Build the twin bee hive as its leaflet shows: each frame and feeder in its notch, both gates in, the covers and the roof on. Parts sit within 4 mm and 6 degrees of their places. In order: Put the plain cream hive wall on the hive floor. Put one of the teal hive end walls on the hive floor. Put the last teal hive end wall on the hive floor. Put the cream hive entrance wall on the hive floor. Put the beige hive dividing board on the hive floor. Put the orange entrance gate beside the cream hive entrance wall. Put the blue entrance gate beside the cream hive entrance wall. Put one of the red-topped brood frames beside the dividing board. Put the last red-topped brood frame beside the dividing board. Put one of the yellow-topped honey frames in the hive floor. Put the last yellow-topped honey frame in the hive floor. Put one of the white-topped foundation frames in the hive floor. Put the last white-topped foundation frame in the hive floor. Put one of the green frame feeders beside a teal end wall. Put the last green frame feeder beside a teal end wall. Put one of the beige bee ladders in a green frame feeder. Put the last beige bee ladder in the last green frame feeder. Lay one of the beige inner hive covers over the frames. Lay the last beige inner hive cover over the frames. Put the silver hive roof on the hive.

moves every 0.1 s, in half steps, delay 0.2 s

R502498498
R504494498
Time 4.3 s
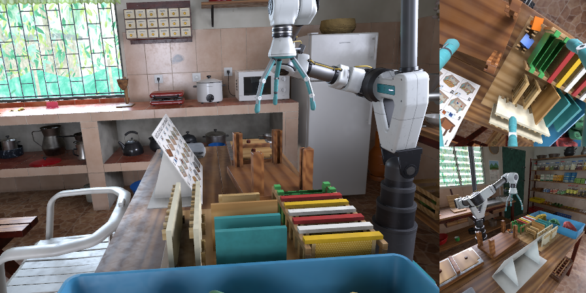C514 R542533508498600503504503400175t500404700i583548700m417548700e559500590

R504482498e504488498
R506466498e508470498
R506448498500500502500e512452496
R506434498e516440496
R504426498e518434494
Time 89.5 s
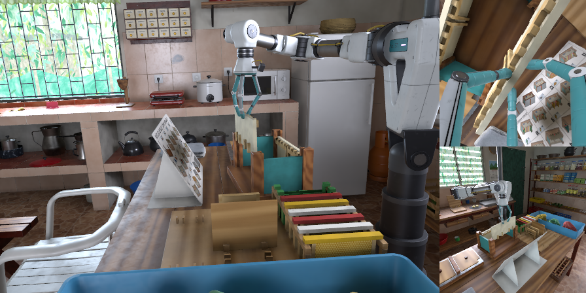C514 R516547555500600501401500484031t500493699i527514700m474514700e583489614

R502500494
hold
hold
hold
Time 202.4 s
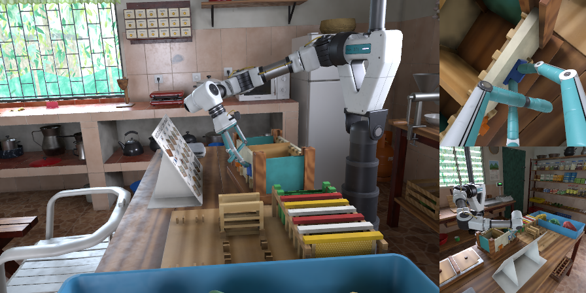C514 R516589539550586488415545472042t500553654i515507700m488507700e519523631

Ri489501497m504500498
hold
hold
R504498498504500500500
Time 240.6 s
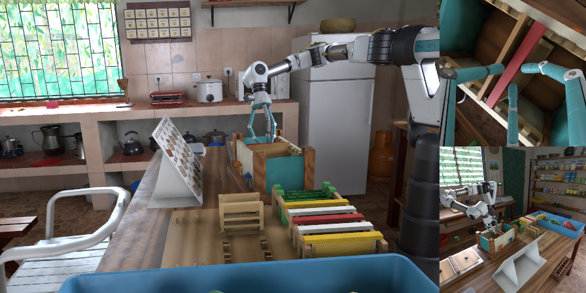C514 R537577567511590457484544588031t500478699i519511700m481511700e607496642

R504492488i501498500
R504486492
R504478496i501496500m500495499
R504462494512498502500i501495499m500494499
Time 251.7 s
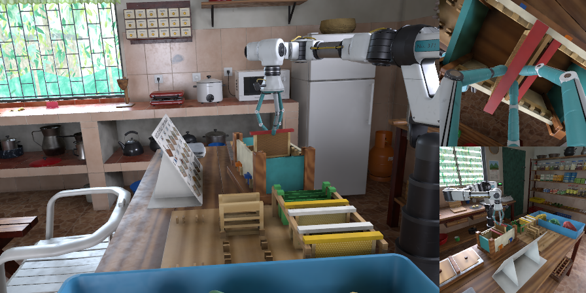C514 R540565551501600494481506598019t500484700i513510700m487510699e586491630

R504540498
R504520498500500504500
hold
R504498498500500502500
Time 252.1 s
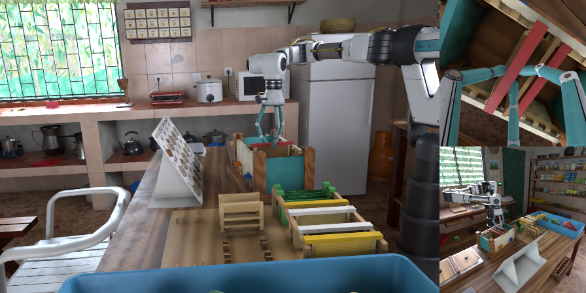C514 R540575551498600494481506598019t500484700i513510700m487510699e586493631

hold
R502496498
hold
R502498496
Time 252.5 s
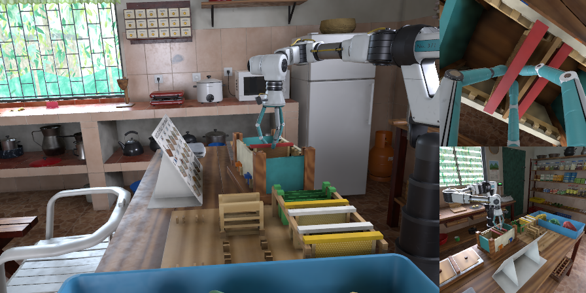C514 R540576551497600494481506598019t500484700i513510700m487510699e587493631

R502502494
R502504496
R504506496
R506504498
R510502500
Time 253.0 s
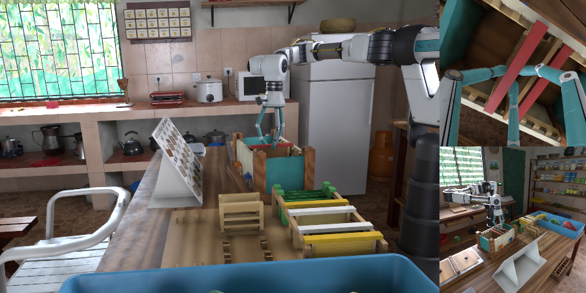C514 R540576551497600493481506598019t500484700i513510700m487510699e586493631

R508502500502500496500
R504504498502500494500
R500502496502500492500
R498502496
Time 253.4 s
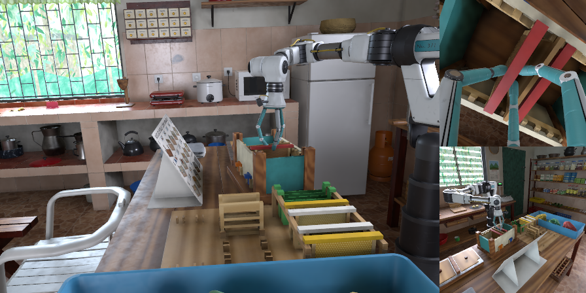C514 R541577551498600494481506598019t500484700i513510700m487510699e586493631

hold
hold
hold
R502494500506502502500t500502499i501498500m499499500
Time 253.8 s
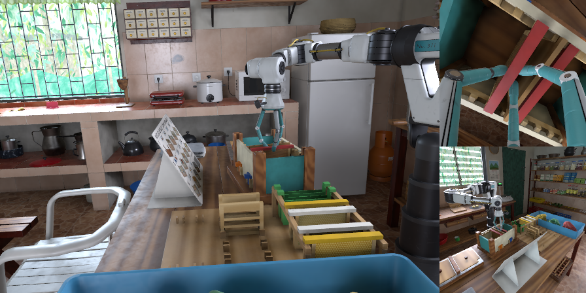C514 R541578551501600495481506598019t500484700i512510700m487509699e584493629

R504490500512502502500t500501500i500499500m500499500
R504488494524500505500t500501500i501500500m499500500
R504486488536500505500t500500499i501500500m499500500
R504486484546500507500t500499500i502500500m498500500
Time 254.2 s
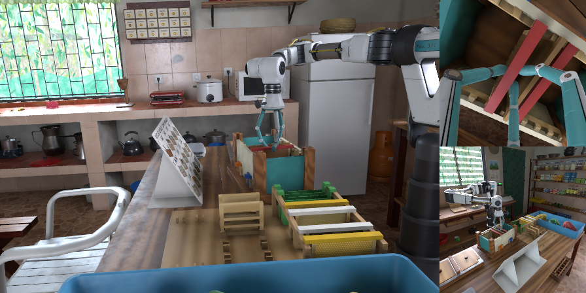C514 R541578551501600497481503598021t500483701i513510700m487510699e583493629

R504488482552502509500t500498500i502501500m498501500
R504490484552502509500t500495500i505502500m495502500
R506492488550500509500t500496499i504501499m495502500
R504494496536500507500t500498499i503500499m497500500
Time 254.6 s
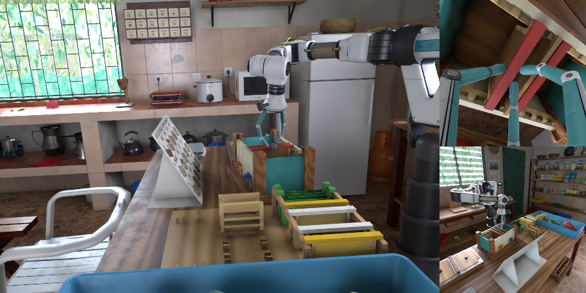C514 R541577551498598518482482597025t500480701i515511700m485511700e572491619

R502496504t500501499i501499500m500498500
R500496510i500499500
R500498516
R500498516
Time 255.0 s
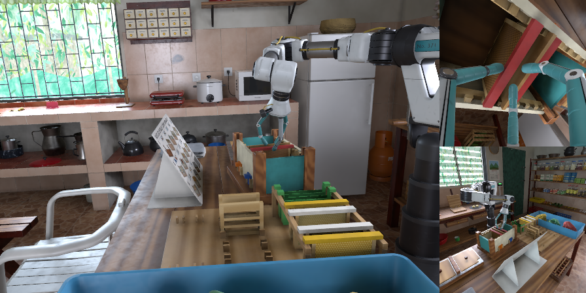C514 R541575551494592538483461591033t500477700i519512699m481512700e562491607

R500498514
R500498514
R500498514
R500496510
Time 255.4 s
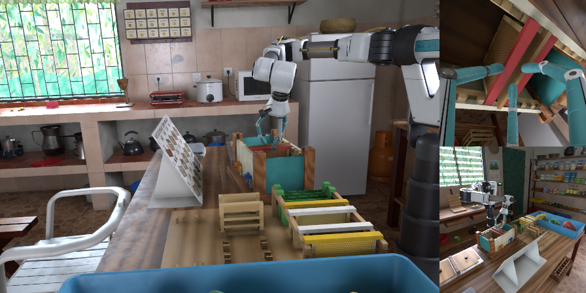C514 R540575553494592539483460590031t500478699i519511700m481511700e563491608

R502494504
R502486498
R504478496498500500500
R502464498484500498500
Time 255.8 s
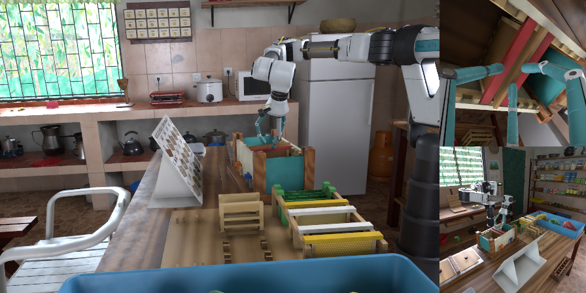C514 R540575555494592539483460590031t500478699i519511700m481511700e564491610

R502456502472500495500
R502462504472500497500
R504476504482500498500
hold
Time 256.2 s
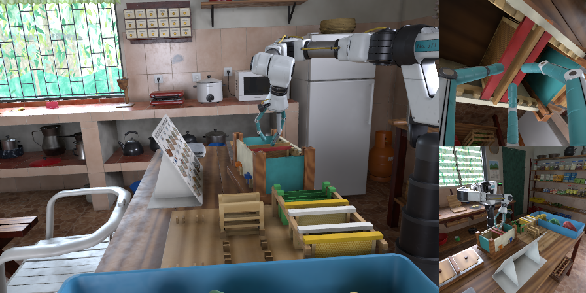C514 R540571554495594534483466592031t500478699i519511700m481511700e567490613

hold
hold
hold
R504486488t500497500i503501500m497502500
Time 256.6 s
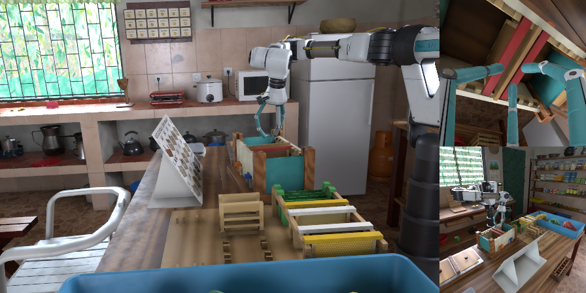C514 R540569555496596526482474595031t500478699i519511700m481511700e571490618

R507476470498500500500t500496500i503502500m496502500
R511478436496502498500
R516490404492504498500
R521504378490506498500i501500500
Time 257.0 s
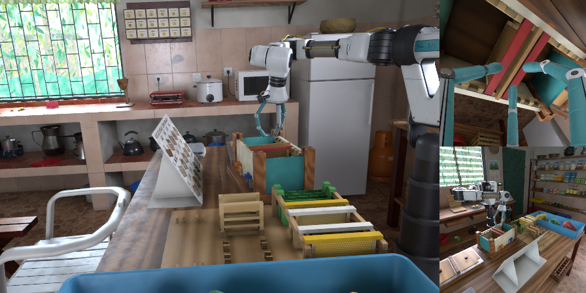C514 R540567552496597526482474595038t500474699i522513700m478513700e570489617

R523512364490506498500
R525514361488506498500e438502407
R525512359488504498500
R525514361488506498500
